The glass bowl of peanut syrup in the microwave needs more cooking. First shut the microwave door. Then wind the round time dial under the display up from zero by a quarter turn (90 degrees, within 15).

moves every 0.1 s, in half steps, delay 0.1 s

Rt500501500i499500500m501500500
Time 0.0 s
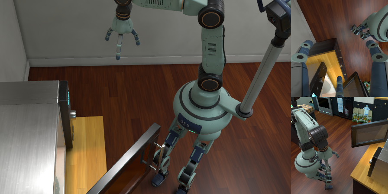C546 R495709523500600499581500441142t500418647i571541647m429541647e581650512

R504496483500498500500t500505501i494497502m506497502
R509492459500492500500t500518505i476486506m524486506
R516488432502488502500t500504499i497498499m503498499
R522484415502486502500t500499498i502501497m498501497
R527482404502484502500t500496497i507504496m493504496
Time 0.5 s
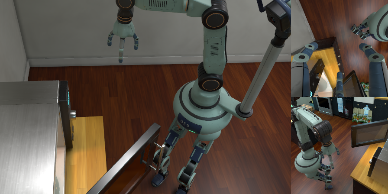C546 R498707512499600501584501446123t500428648i559534650m441534650e584649510

R528482402502484504500t500501499i500500498m500500498
R530484400503482506500t500505499i497498499m503498499
R532484399505482505500t500510501i490494502m510494502
R534486399505484507500t500520502i477487502m523487502
R534486399503484508500t500503501i494496501m506496501
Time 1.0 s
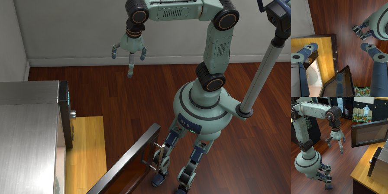C546 R506703485494600505592507461115t500434647i556533648m444533648e592648508

R536486399501486508500t500510500i485491499m515491499
R538488401501486510500t500494498i508504498m492504498
R540490400501486512500t500498498i506504498m494504498
R540492400501488512500t500499499i506504499m494504499
R540494400502490514500t500503500
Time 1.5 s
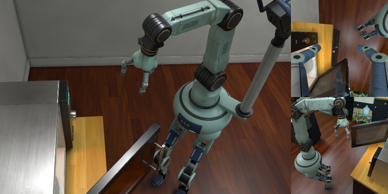C546 R516699458483598507595518474103t500438647i551529647m449529647e594648507

R542496400500490514500t500505500
R542498402498492514500t500507500i496497500m504497500
R542500402496494517500t500516499i482490499m518490499
R542504402496494517500t500502500i496498500m504498500
R542508400494496517500t500498500i499500500m501500500
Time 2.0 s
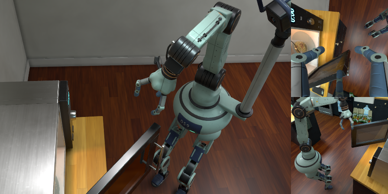C546 R527699431468595506593532481080t500452646i541524647m459524647e593649501

R540516400492498519500t500502500i498499500m502499500
R538522401492498519500t500501500i499499500m501499500
R535528403492500519500
R531536406491502521500t500507499i490494498m510494498
R524542413489502522500t500505500i497498500m503498500
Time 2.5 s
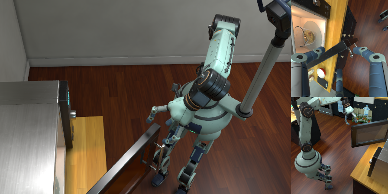C546 R537704403452587501586547479081t500450646i541524647m459524647e591653488

R516548419489504522500t500503500i497498500m503498500
R500554434489508522500t500511498i487492497m513492497
R484560450491512521500t500501500i499499500m501499500
R466558472491514521500t500510498i488493497m512493497
R454550489491516521500t500499501i503502501m497502501
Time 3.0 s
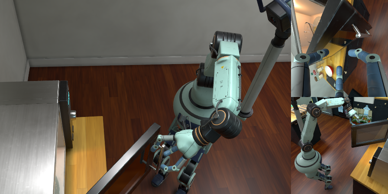C546 R537718385435576498572561468058t500460646i531517645m469517645e592661473

R447538512491520523500t500501501i499500501m501500501
R439522532489522524500i505503502m495503502
R433508544489522524500m497502501
R424504552489524524500
R419504548487522524500
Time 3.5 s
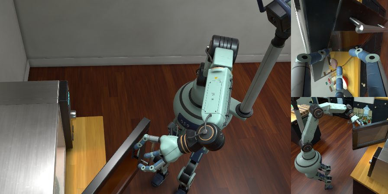C546 R520725392420560506549571449058t500462646i532518647m468518647e589663469

R417504544485520526500
R413504543483516526500
R408504539483514526500
R407504533483510526500
R408504525483508526500
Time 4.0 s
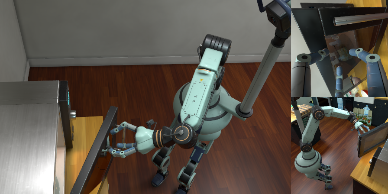C546 R496726404410542513523570432059t500462646i532519647m468519647e583664470

R414504521483504524500
R421502514483500524500
R429504511483498522500
R440504505484496520500
R448502504486494520500
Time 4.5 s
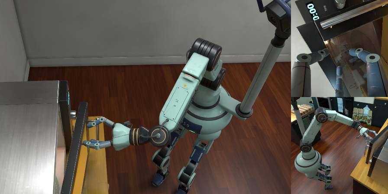C546 R474726409403524510507561421059t500462646i532519647m468519647e574669468

R454502502488492518500
R460504501490492515500
R468502500492494513500
R476502499493494511500
R484502500495494509500
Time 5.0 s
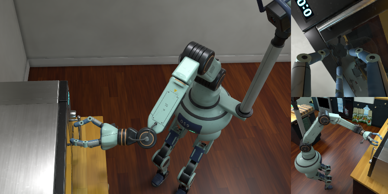C546 R462726409401510502503554416059t500462646i532519647m468519647e568673467

R490500501497496504500
R498500500498498502500
hold
hold
R502502500
R513508506502498502500
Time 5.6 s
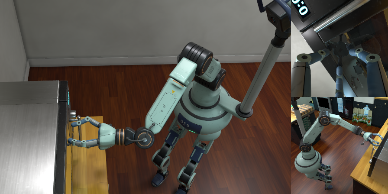C546 R461727409400507500504552415059t500462646i532519647m468519647e566674467

R528516513504496503500
R537522524504496503500
R540530531504494503500
R534534544503494506500
R527536555503494506500
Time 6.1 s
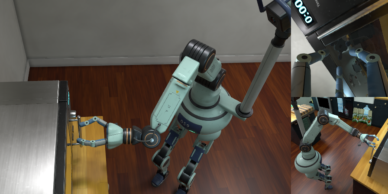C546 R468731413400504496506555417059t500462646i532519647m468519647e569671469

R514536567502494504500
R503536576500496502500
R494534581498496502500
R488534582
R484530581496498500500
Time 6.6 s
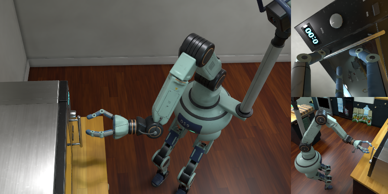C546 R472741432400500490508556417059t500462646i532519647m468519647e567669474

R483526575496498498500
R485522562496500498500
R488516548496500498500
R493508527
hold
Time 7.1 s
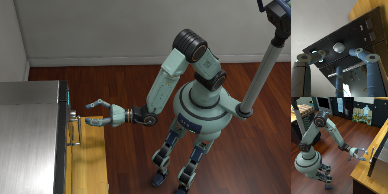C546 R468748451401501489510552415059t500462646i532519647m468519647e561669479

R500500500
hold
R498500500i499499500m501499500
R484502500500498500500t500504499i494497498m506496498
R470502500500496500500t500504500i497499500m503498500
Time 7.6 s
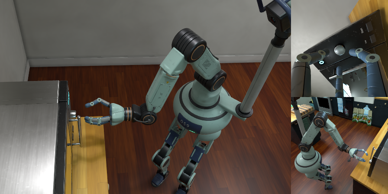C546 R467748452401501489510552415059t500462646i532518647m468519647e560669480

R460502499500496500500t500510497i487493496m513493496
R458502499500496502500t500503501i499499501m502499501
R463502496500496502500t500505499i493496498m507496498
R473500495500496500500t500513496i485491494m515491494
R482500498t500501500i498499500m502499500
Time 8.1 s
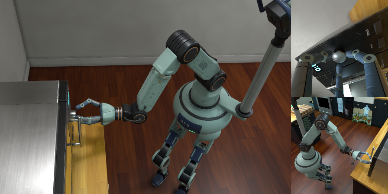C546 R457748451401500485512552416038t500471645i522513645m478513645e555672481

R486500500t500500501i499499501m502499501
R484500500
hold
R496500500496500498500t500502499i495498498m506497498
R498498502490500497500t500503499i495498498m508496497
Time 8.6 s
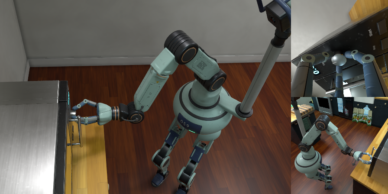C546 R454748450401500484513552416037t500473645i522512645m477513646e554673481

R498500502471500495500t500504498i493497497m509495496
R498500500447500492500t500504499i492496497m509494496
R500500500422500487500t500504499i491496497m510493496
R500500502406500485500t500505498i490496496m511493495
R498500502401500484500t500506498i489495496m513493495
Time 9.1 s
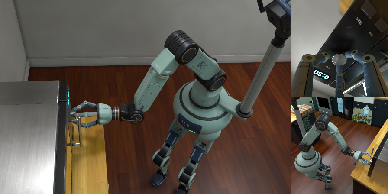C546 R454748450401500484515506401035t500474645i522512645m477513645e554673481

R498500502397498482500t500507498i488494495m514492494
R500500502401498484500t500507497i487493494m515491493
R500500502409500485500t500508497i486493494m516491493
R500500502428500489500t500509497i484493493m516490492
R500500502449500492500i483492492m517489491
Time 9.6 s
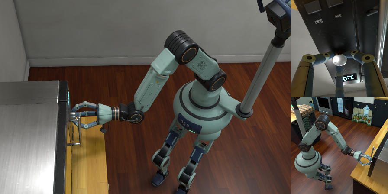C546 R454748450401500485510425434034t500475645i522512645m478513645e554673481

R498500502473500495500t500510496i482492492m518489491
Rt500511496i481491491m519488490
Rt500512495i480491490m520488489
R500502502500500500500i479490489m521487488
Rt500513495i478490489m522487488
Rt500510496i483492492m517490491
Rt500503499i494497498m506496498
R502500502t500499500i501500500m499500500
R513500505t500497500i503501500m498501500
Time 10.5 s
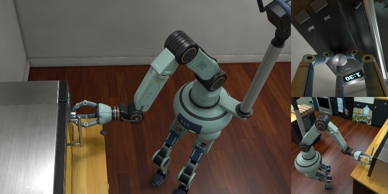C546 R454748450401500485508415448035t500475645i522512645m478513645e554673481

R527500507t500499500i500500499m500500499
R547500508t500498500i501501500m499501500
R563500508t500493501i505503501m494503501
R574500509t500489501i510506501m490506501
R574500511t500493501i507504501m493504501
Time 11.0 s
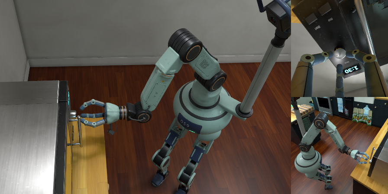C546 R464748452401500485508415448042t500471645i525514645m475515645e558670481

R564500510t500491501i508505501m492505501
R547500508
R525500503i504503500m496502500
hold
hold
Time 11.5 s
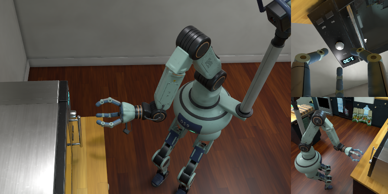C546 R479748455401500485508415448067t500458647i536520647m465521647e564666481

R500500500m499500500
hold
hold
hold
hold
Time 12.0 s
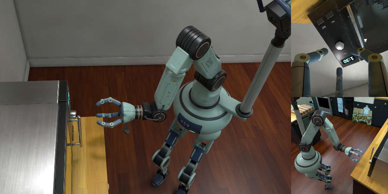C546 R479748455401500485508415448068t500458647i536521646m464521647e564666481

hold
hold
hold
hold
hold
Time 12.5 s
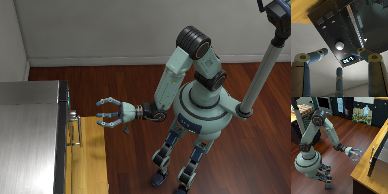C546 R479748455401500485508415448068t500458647i536521646m464521647e564666481

done
